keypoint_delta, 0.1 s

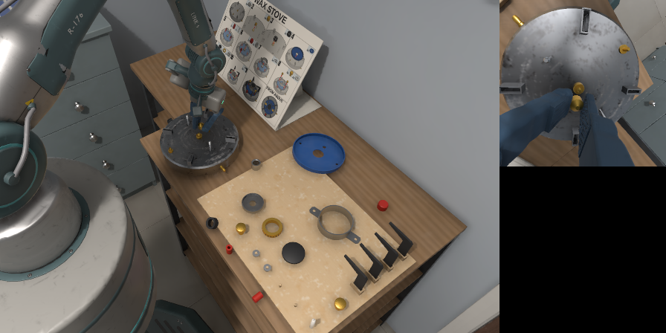R -150 802 791, -18 98 8, -91 -19 36, 16. Camera 893, 0 78 62, 100 1 0

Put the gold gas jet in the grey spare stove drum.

R495508495495499501503501498
